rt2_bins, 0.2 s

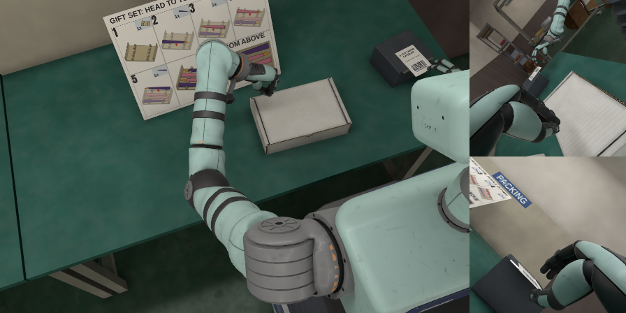R 428 -357 89, 77 14 -62, 60 12 79, 26, tips 13 20 105, 18 58 106, 4 59 105. L 494 86 151, -1 -13 -99, 6 99 -13, 0, tips 12 -36 104, 18 -42 105, 4 -40 104. Base. Camera -75 312 1065, 42 -9 -90, -32 -95 -5

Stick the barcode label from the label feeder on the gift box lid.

0 139 131 122 132 113 127 173 128 128 128 128 128 128 128 128 128 128 128 128 128 128 128 255 128 128 128 128 128 128 128 128 128 128 128 128
